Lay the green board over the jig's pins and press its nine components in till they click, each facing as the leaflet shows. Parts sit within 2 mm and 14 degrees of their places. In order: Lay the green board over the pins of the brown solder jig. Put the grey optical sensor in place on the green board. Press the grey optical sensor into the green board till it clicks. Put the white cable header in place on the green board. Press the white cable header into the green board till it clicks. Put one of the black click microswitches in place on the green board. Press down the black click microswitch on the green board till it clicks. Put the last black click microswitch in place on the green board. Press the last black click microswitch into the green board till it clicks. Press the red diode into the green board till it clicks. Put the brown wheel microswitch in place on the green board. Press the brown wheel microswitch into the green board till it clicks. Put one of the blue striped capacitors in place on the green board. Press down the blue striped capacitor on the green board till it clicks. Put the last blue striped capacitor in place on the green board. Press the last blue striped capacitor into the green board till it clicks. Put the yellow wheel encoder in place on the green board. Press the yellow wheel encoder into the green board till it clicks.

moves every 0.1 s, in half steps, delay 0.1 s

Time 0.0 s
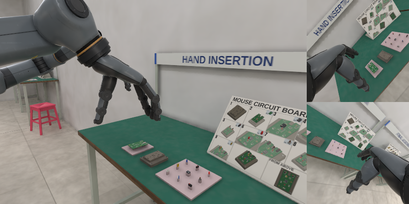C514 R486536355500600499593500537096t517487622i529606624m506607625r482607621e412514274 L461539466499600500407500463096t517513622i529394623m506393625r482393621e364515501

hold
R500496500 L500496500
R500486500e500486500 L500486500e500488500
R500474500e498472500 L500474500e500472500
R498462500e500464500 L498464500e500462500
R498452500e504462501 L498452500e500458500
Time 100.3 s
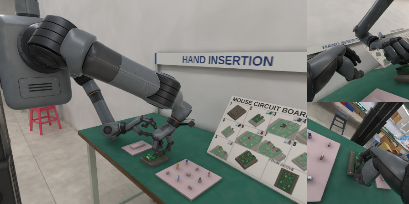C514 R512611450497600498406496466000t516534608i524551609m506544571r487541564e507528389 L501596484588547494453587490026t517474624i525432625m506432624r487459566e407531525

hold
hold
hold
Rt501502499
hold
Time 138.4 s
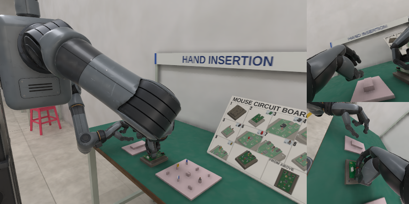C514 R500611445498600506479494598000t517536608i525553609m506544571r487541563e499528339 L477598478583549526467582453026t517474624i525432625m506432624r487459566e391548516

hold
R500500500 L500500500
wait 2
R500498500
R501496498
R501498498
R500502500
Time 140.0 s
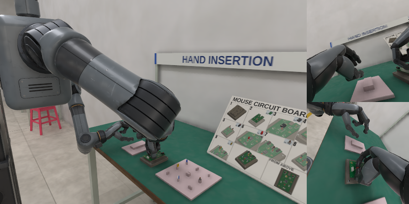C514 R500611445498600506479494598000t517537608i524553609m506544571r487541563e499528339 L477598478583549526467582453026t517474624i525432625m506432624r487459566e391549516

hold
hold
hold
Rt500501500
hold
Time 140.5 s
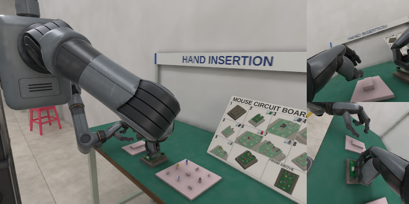C514 R500612445498600506479494598000t517538607i524552608m506544571r487541563e499528339 L477598478583549526467582453026t517474624i525432625m506432624r487459566e391549516

hold
hold
Rt500499500i500502501m500500502r500500502
Rt500498500i500504501m500500503r500500503
Rt500497500i500505501m500500503r500500503
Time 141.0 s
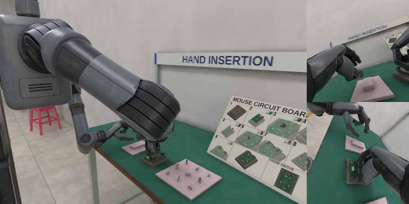C514 R500612445498600506479494598000t517538607i524553609m506544572r487540564e499528339 L477598478583549526467582453026t517474624i525432625m506432624r487459566e391549516

hold
hold
Rt500496500i500504500
hold
hold
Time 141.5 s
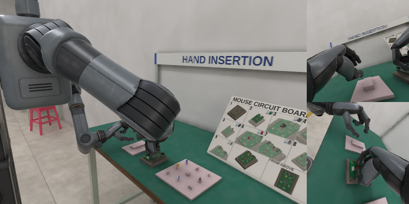C514 R500612445498600506479494598001t517534607i525559609m506544575r487540567e499528339 L477598478583549526467582453026t517474624i525432625m506432624r487459566e391549516

hold
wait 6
R500494500t500501501i500498500
R500488500
R501484498t500501500i500499500
R501486498
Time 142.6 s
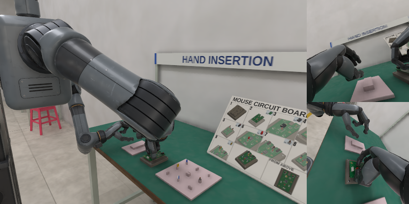C514 R500610445498600506480494598002t517533608i525559609m506544575r487540567e499527338 L477598478583549526467582453026t517474624i525432625m506432624r487459566e391549516

R501490498
hold
hold
Rt500502500i500497500
Rt500504500i499495500
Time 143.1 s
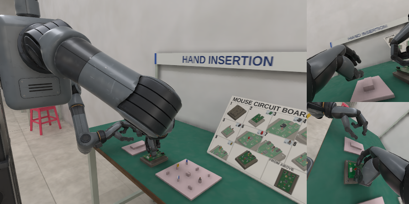C514 R500608445498600506479494598001t517534608i525559609m506544575r487540567e499526338 L477598478583549526467582453026t517474624i525432625m506432624r487459566e391549516

Rt500504500i499495500
Rt500504500i499494500
Rt500504500
hold
Rt500501500i500499499
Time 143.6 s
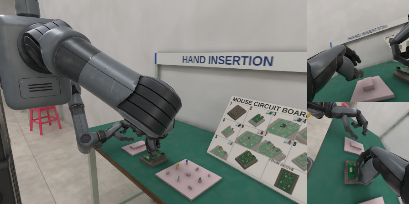C514 R500608445498600506479494598000t517539608i524551610m506544575r487540567e499526338 L477598478583549526467582453026t517474624i525432625m506432624r487459566e391549516

R500504500t501502499i500496498m500500499r500500499
R500508500t501502498m500500497r500500497
R500508500
R499506502m500500497r500500497
Rm500500497r500500497
Ri500498499m500500497
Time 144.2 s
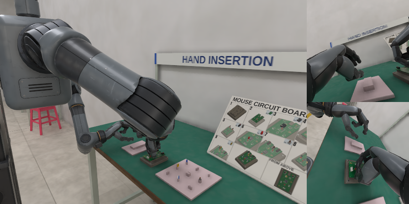C514 R500610445498600506479493598000t517539607i524549609m506544572r487541564e499527338 L477598478583549526467582453026t517474624i525432625m506432624r487459566e391549516

Rr500501498
hold
Rm500500499
R502496496t501500500i500502500m500500501r500500501
R507490490t501496500i501508500m500500504r500499504
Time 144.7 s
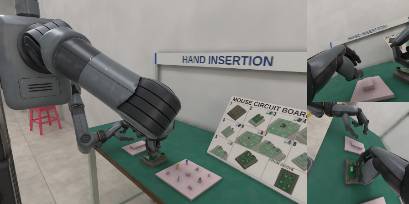C514 R500610444498600506479494598000t517539607i524550609m506544569r487541561e499527338 L477598478583549526467582453026t517474624i525432625m506432624r487459566e391549516

R524484476500496500500t500493500i501511500m500500506r500499505
R543486458500494500500t500493500m500500505r500499505
R563494441498492499500
R577500430498490499500i500502500r500500501
R585498427500488500500
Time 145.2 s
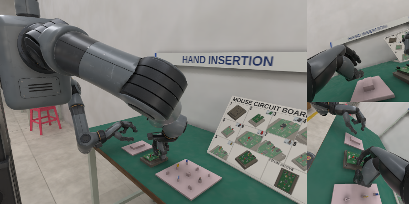C514 R511607434498600505475494597004t518531607i525561609m506544575r487540567e501517335 L477598478583549526467582453026t517474624i525432625m506432624r487459566e391549516

R584494429499488502500
R583492430497488501500
R580494431498488499500
R581498434500488500500
R576506440500490500500
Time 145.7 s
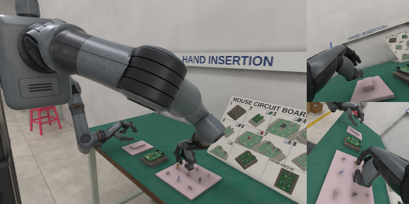C514 R536606413498600505463494593005t518531607i525562609m506544575r487540567e500513332 L477598478583549526467582453026t517474624i525432625m506432624r487459566e391549516

R556516455498492499500
R537522468
R517524486498498499500
R504526495e507514514
R497520501e505506509
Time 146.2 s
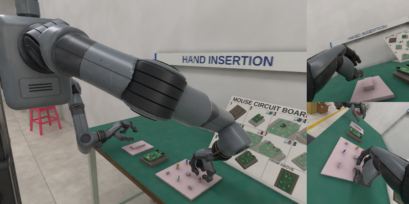C514 R545612405497600504459495591005t518531607i525562609m506544575r487540567e501518336 L477598478583549526467582453026t517474624i525432625m506432624r487459566e391549516

R500510500500500500500
R500506500
hold
hold
hold
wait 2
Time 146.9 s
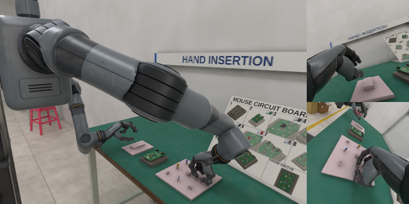C514 R545613405497600504459495591005t518531607i525562609m506544575r487540567e502519336 L477598478583549526467582453026t517474624i525432625m506432624r487459566e391549517

hold
R498498504
R497498507
hold
hold
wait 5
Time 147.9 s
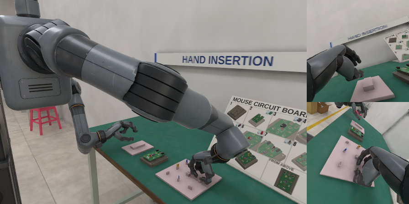C514 R544613406497600504459495591005t518531607i525562609m506544575r487540567e502519336 L477598478583549526467582453026t517474624i525432625m506432624r487459566e391549517

hold
R501502498
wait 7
Rt500506500i500495500
hold
Ri500495500
Rt500498500i500495500
